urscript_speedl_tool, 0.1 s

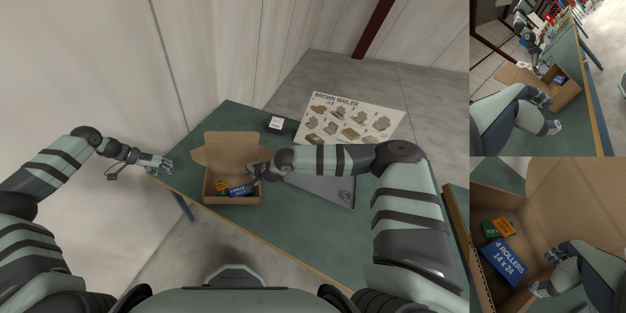R 73 588 366, 1 100 0, -37 0 93, 52, tips 13 7 104, 17 71 105, 3 72 106, -11 72 102. L -285 532 351, 21 98 1, -97 21 -9, 30, tips 13 -18 104, 18 -61 105, 4 -60 105, -11 -61 102. Base. Head 0 50. Camera 1556, 0 77 64, 100 0 0

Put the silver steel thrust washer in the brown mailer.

speedl(in_tool([-0.222, -0.106, 0.002, 0.00, 0.00, -0.07]), a=5) # right
rq_move(91) # right
set_thumb([0.000, 0.000, 0.000]) # right
set_index([0.000, 0.000, 0.000]) # right
set_middle([0.000, 0.000, 0.000]) # right
set_ring([0.000, 0.000, 0.000]) # right
speedl(in_tool([0.000, 0.000, 0.000, 0.00, 0.00, 0.00]), a=5) # left
rq_move(158) # left
set_thumb([0.000, 0.000, 0.000]) # left
set_index([0.000, 0.000, 0.000]) # left
set_middle([0.000, 0.000, 0.000]) # left
set_ring([0.000, 0.000, 0.000]) # left
set_base([0.000, 0.000, 0.00])
set_head([0.00, 0.00])
